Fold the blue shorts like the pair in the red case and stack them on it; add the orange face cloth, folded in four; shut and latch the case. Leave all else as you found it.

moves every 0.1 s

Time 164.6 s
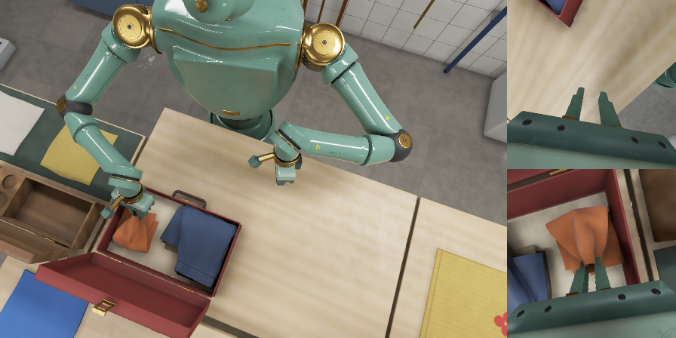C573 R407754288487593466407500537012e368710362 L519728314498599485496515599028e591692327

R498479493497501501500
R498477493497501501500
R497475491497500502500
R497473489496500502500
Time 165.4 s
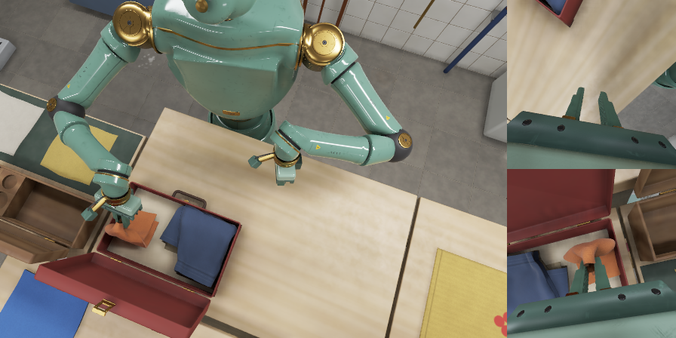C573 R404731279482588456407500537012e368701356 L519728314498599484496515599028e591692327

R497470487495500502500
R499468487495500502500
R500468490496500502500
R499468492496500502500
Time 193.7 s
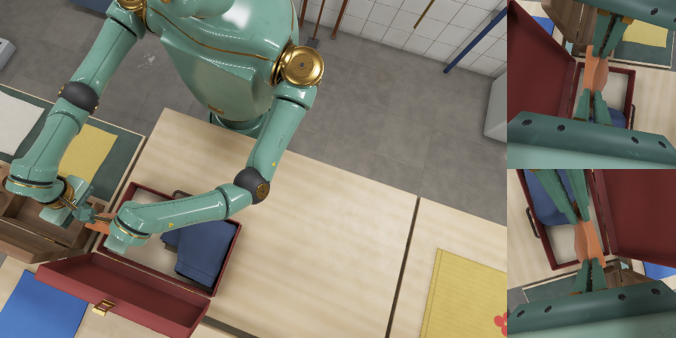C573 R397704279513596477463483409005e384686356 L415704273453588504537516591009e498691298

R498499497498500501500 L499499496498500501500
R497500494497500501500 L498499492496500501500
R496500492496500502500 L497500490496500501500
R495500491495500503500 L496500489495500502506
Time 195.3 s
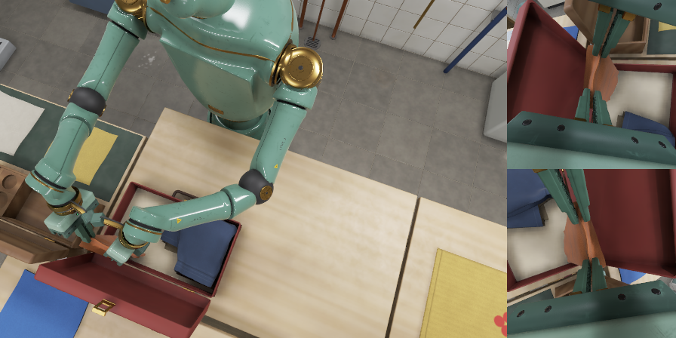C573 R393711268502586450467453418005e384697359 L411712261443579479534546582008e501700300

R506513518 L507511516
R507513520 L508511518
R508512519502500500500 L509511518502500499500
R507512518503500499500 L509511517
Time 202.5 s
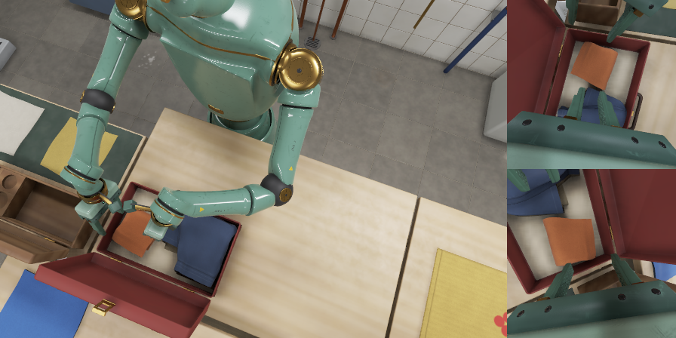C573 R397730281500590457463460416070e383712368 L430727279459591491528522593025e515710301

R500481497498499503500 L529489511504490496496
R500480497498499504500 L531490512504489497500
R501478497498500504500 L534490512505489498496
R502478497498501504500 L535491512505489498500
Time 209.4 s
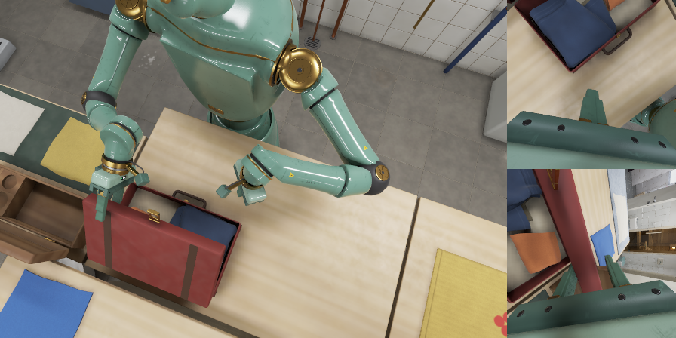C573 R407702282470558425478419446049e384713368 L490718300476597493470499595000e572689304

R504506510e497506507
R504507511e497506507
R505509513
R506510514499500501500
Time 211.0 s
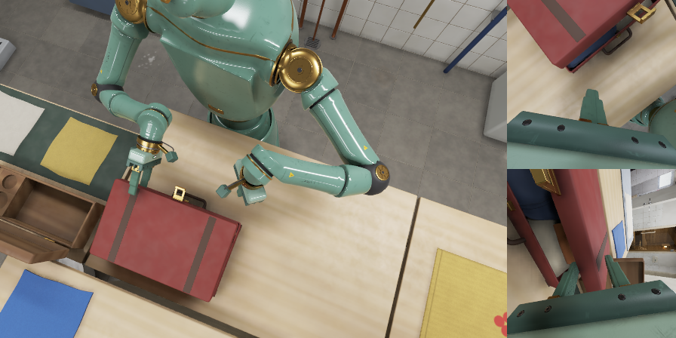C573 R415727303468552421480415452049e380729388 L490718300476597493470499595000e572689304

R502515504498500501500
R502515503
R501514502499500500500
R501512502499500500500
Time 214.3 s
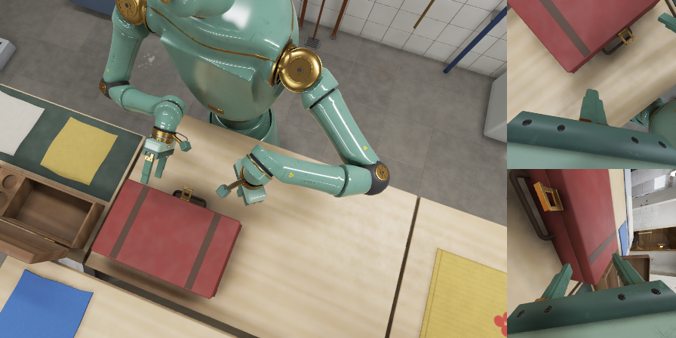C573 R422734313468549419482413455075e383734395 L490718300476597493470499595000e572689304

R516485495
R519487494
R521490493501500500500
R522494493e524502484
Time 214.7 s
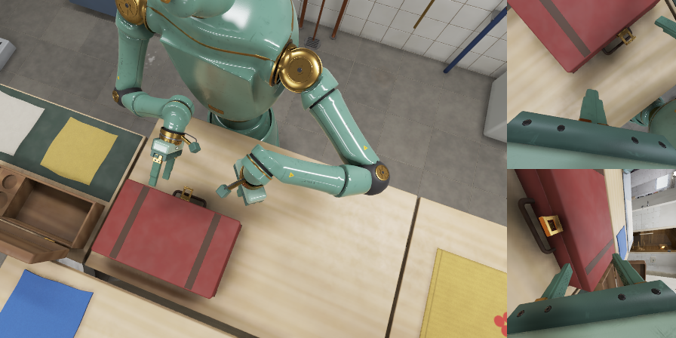C573 R430729310468551420481414453075e394737389 L490718300476597493470499595000e572689304

R523497492501500499500e522501485
R523498492e523500487
R522499492501500500500e522500489
R521500492501500500500e520499489
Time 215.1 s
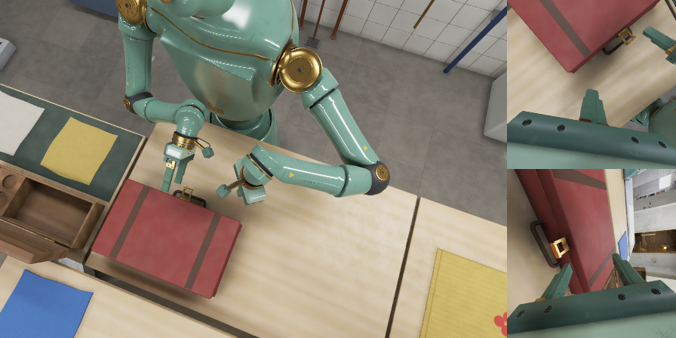C573 R440728307468552421481415452075e404737383 L490718300476597493470499595000e572689304

R519501492501500499500e517498490
R517501493
R514501494
R508500497
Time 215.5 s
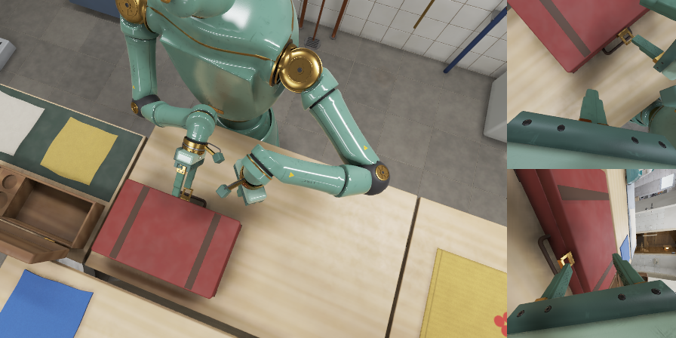C573 R447729303468553421480415451075e410737379 L490718300476597493470499595000e572689304

hold
hold
R499503499
R499506497
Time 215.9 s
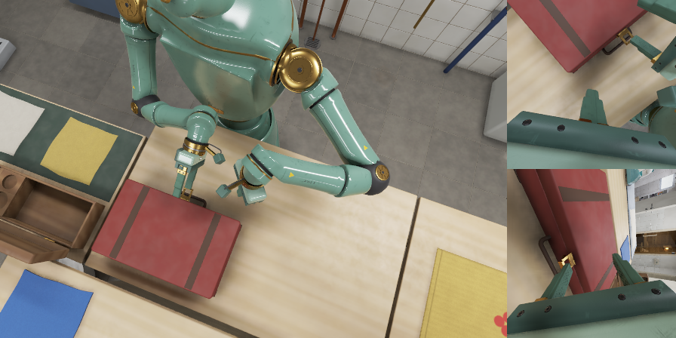C573 R447730303468553421480415451075e410736379 L490718300476597493470499595000e572689304

R500507499
R501506502
R501507502
R501507501499500501500
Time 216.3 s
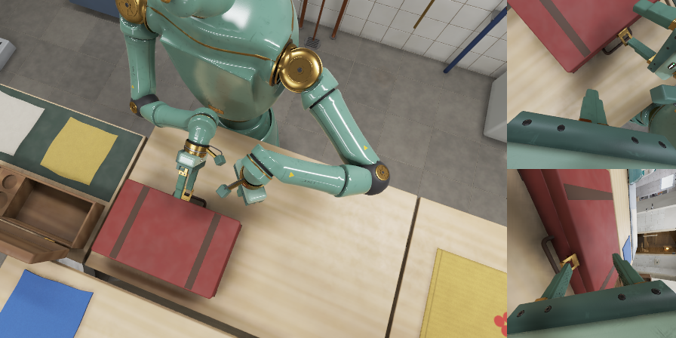C573 R447733303468553421480415451075e409737380 L490718300476597493470499595000e572689304

R500508501
R499508502499500500500
R500508501499500500500
R500508500
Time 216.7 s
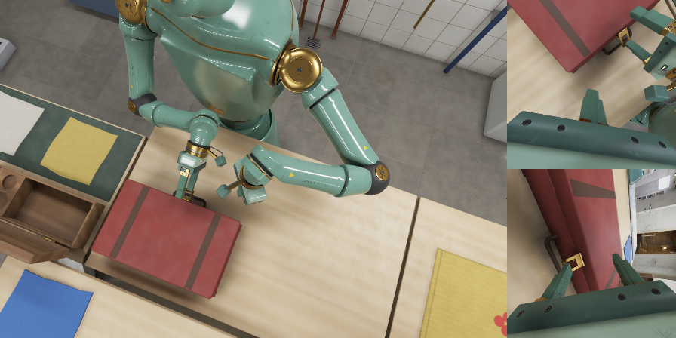C573 R447737303468551420481414453075e407737381 L490718300476597493470499595000e572689304

R499508499499500500500
R499508498
R498507496
R498507495
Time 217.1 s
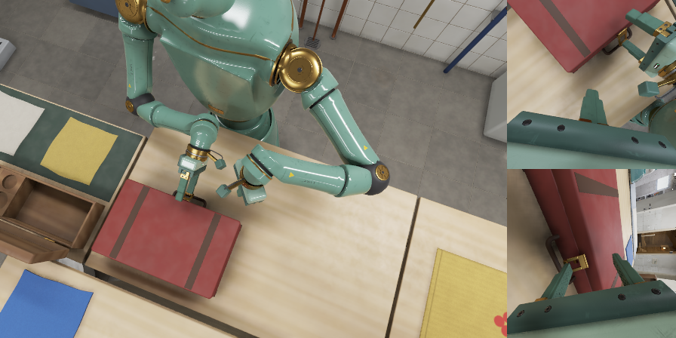C573 R446740302468550420481414454075e405737381 L490718300476597493470499595000e572689304

R499506495
R499505496
R499504496e495496496
R498504495
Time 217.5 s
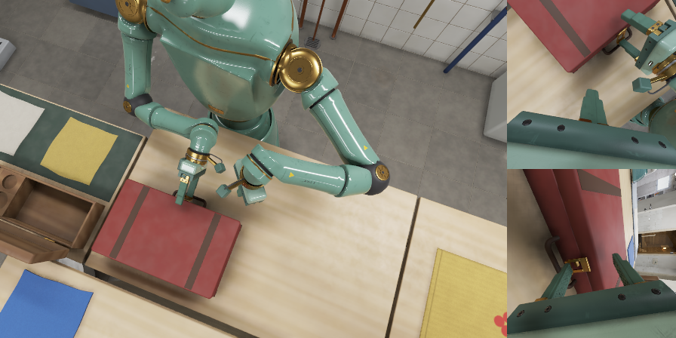C573 R446742300468550420481414454075e404735380 L490718300476597493470499595000e572689304

R498503495
R498502496
R499501497
R499500498
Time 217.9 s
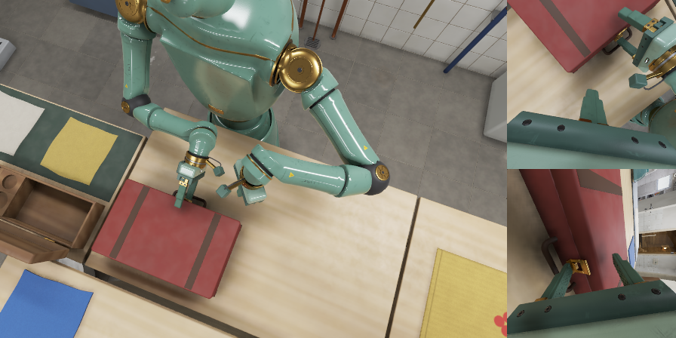C573 R445744298468550420481414453075e403734379 L490718300476597493470499595000e572689304

R499500499
hold
R500500500
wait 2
R500500499
R500501498
R499501498
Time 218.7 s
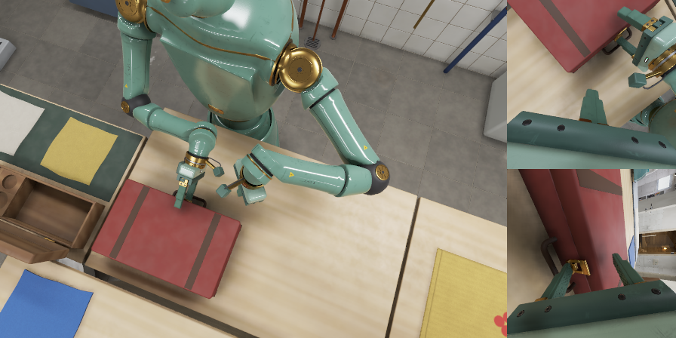C573 R445744298468551420481414453075e403734378 L490718300476597493470499595000e572689304

R499501497
hold
hold
hold
hold
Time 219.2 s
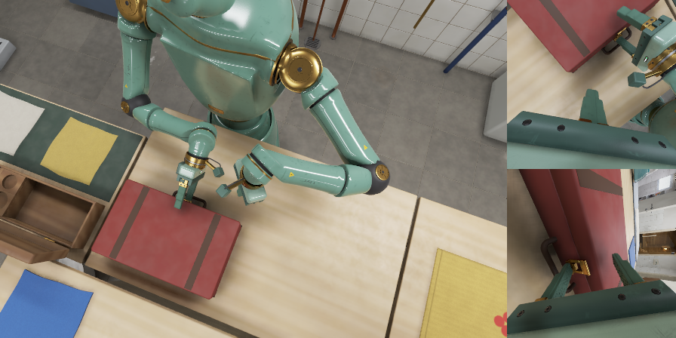C573 R445744297468551420481414453075e403734378 L490718300476597493470499595000e572689304

Re490488489
Re482476478
Re482470475
Re484467475
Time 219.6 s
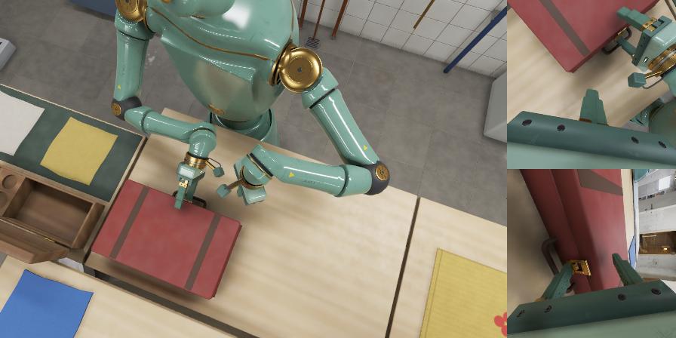C573 R445744297468551420480414453075e397726371 L490718300476597493470499595000e572689304

Re487464475
Re491462475
Re494459475
Re498457476
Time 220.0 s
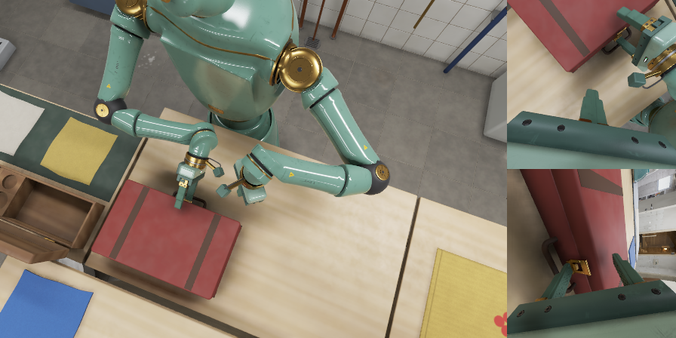C573 R445744297468551420480414453075e393710361 L490718300476597493470499595000e572689304

Re503455476
Re508452477
Re513451480
R499499500e515458485 L501499500500500500540
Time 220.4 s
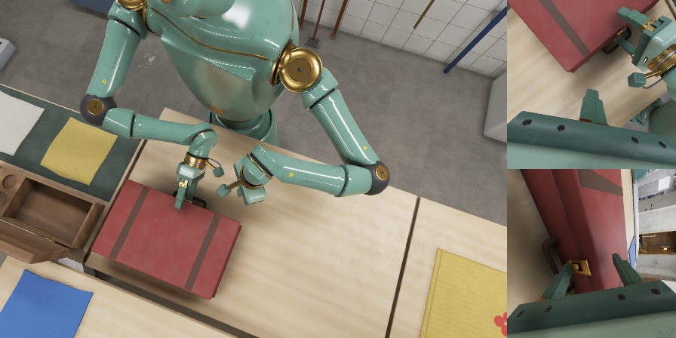C573 R445744297468551420481414453075e396690351 L490718300476597493470499595000e572689304

R500497504e511477492 L502499500500500500540
R502495508e504493498 L504498501500500500540
R504492511 L506497502500500500540
R504490512 L507497503500500500540
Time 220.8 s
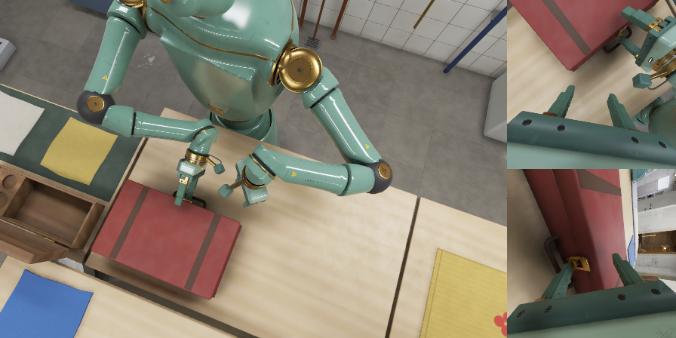C573 R446742300468550420481414453075e398684349 L492718300476597493470499595076e574688305

R504488512501500500500 L507498503500500500514
R503486513503500500500 L508497502e507500505
R503485514503500499500 L508497502e507499505
R502484514503500499500 L509497502
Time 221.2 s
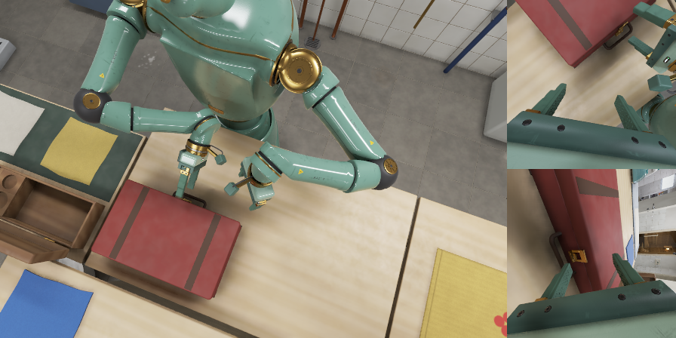C573 R447736306469553421480415451075e397681349 L495717301476597494469499595090e577687308

R500484512503500499500 L509497502
R499483509504501498500 L509497502
R498482507504501498500 L508497501
R497481506505500499500 L508496500
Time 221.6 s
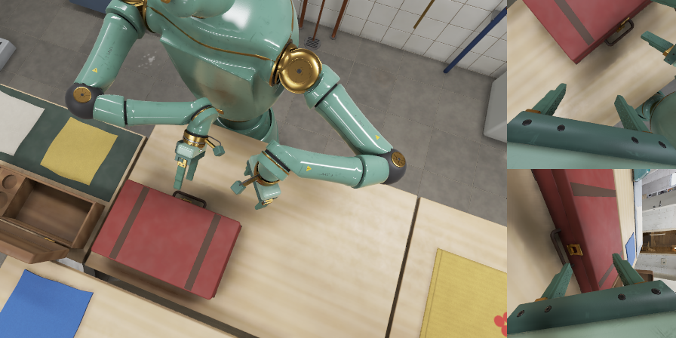C573 R447729310470559425477419446075e394676350 L499715301475597493470499595090e582685310

R496482505505500499500 L508496501
R496483505504500498500 L508497502
R496484505504500498500 L507498502
R497485504504500499500 L507498501
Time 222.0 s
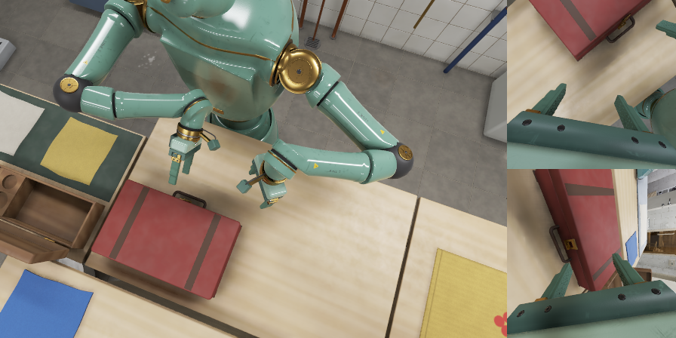C573 R445721312472564429476423440075e390670351 L503714302475597493469499595090e585682313

R498486503503500499500 L507497501
R498489502502500499500 L506497501
R499495501
L500500501
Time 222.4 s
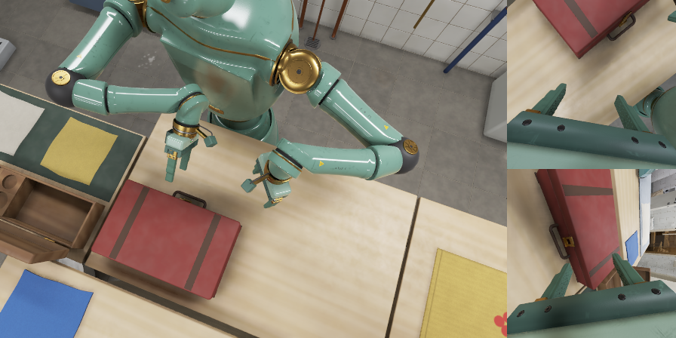C573 R445717313473567431475426438075e388666352 L505713302476597493470499595090e587681315

hold
hold
R500499501
hold
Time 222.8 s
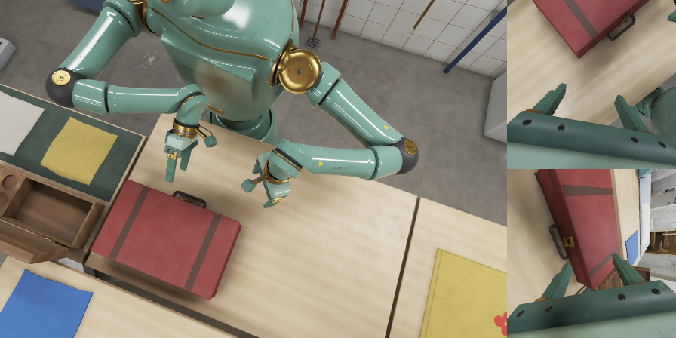C573 R445717313473567431475426438075e389666352 L505713302476597494470499595090e587681315

hold
hold
hold
hold
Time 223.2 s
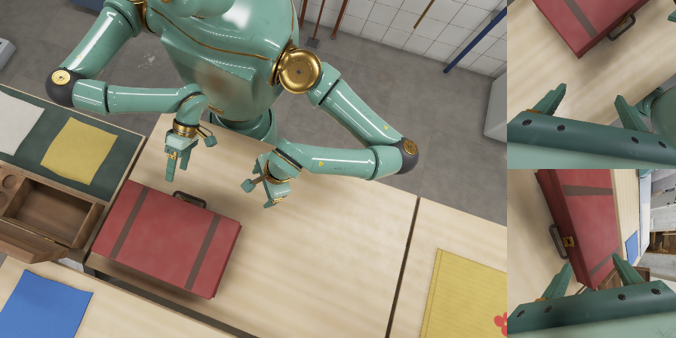C573 R445717313473567431475426438075e389666352 L505713302476597494470499595090e587681315

done
